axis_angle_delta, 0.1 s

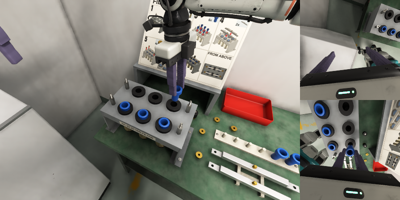R 485 -69 266, -11 -14 -98, 78 -63 0, 36. L 399 389 427, 0 0 -100, 0 -100 0, 128. Base. Head 3 49. Camera 148 4 593, 65 4 -76, 5 -100 0

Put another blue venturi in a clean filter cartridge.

right position: 0.0 -0.1 -0.5; gripper: 2.6
left position: 0.0 0.0 0.0
base: 0.0 0.0 0.0
head: 0.2 0.1
